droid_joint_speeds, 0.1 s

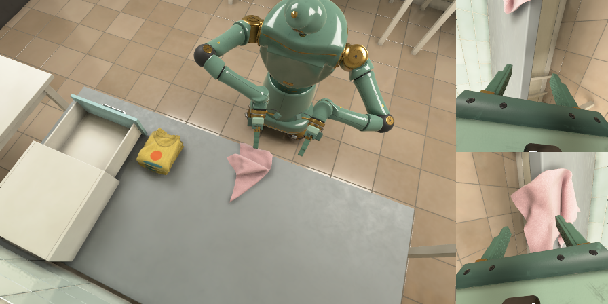R joints 131 24 -113 117 -164 74 169, 652 -26 -7, 77 24 -59, 58 14 81, 83. L joints 80 49 -61 136 49 -100 6, 626 174 8, 87 -10 -48, -47 9 -88, 70. Torso joints 75. Base. Camera 1147 67 1060, -35 -17 -92, -39 92 -2

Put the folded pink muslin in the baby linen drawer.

[0.21, 0.13, -0.19, 0.26, -0.01, -0.05, 0.19, 0.29, -0.01, 0.00, -0.01, 0.00, -0.02, 0.01, 0.00, 0.36, 0.004, 0.000, 0.000, 0.00]
